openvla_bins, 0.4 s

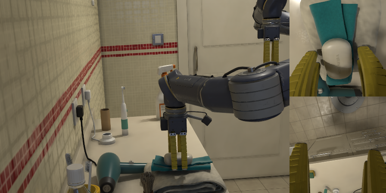R 472 -111 1409, 5 97 22, -25 22 -94, 110. L 102 202 1165, 5 97 22, 2 22 -97, 80. Camera 533, -5 -97 -22

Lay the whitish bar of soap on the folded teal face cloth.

128 128 128 128 128 128 255 130 98 121 128 128 128 185
